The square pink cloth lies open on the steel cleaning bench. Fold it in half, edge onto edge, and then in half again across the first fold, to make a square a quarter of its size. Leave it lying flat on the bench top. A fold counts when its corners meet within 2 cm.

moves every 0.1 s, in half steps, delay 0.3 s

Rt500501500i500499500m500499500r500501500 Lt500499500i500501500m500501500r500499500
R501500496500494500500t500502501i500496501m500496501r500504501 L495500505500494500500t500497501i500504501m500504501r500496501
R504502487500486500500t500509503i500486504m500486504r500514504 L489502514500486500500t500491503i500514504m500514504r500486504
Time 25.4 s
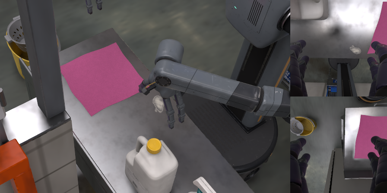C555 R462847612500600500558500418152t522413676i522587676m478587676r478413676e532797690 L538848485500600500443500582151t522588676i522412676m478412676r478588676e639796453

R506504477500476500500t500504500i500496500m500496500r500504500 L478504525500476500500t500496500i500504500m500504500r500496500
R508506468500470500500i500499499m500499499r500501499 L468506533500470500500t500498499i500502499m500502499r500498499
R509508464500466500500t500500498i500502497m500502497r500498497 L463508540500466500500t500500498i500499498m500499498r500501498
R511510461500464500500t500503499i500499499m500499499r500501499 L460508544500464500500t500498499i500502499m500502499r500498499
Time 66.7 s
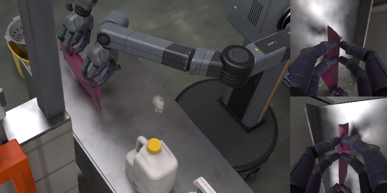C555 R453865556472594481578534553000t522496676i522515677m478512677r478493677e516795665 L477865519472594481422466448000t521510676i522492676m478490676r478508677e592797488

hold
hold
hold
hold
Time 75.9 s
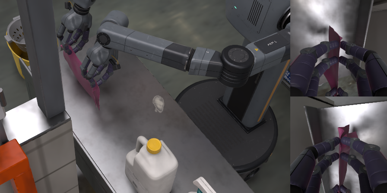C555 R451865558472594480578534553000t522496677i522515677m478512677r478493677e517796666 L477865520471594482422466448000t521510676i522492676m478490676r478508677e592797488

hold
hold
hold
hold
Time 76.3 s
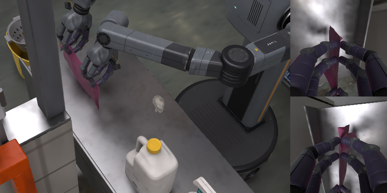C555 R451865558472594480578534553000t522496677i522515677m478512677r478493677e517796666 L477865520471594482422466448000t521510676i522492676m478490676r478508677e592797488

hold
hold
hold
hold
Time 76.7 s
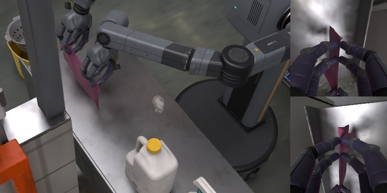C555 R451865558472594480578534553000t522496677i522515677m478512677r478493677e517796666 L477865520471594481422466448000t521510676i522492676m478490676r478508677e592797488

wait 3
R516510511497502507500 L518510511497500505500
R535520524494504511500 L537520521492498510500
R552528537492502512500 L554530534490498512500
R562534545492500512500 L561536543492500512500
R566542546494500511500 L566544544492500510500
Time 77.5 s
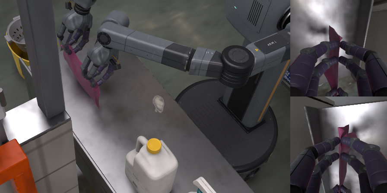C555 R453867560469593480577537552000t522496677i522515677m478512677r478493677e519797671 L479867522469593480422463449000t521510676i522492676m478490676r478508677e594796485

R566546544494500511500 L565546542492500510500
R563548543492500510500 L565546542494500509500
R563548543492500510500 L563546543494500509500
R564548545494500509500 L563546543492500510500
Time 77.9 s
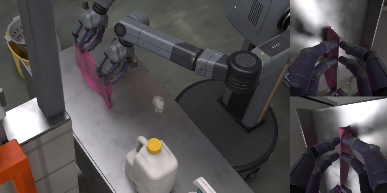C555 R467875569460588475573547549000t522496677i522515677m478512677r478493677e528801687 L492875531460588474427452451000t521510676i522492676m478491675r478508677e598796480

R564546545496500509500 L563546543491500508500
R561546543497500507500 L563546543
R561544541 L563546541498498500500e488512512
R556538538e543510532 L556538536e488508511
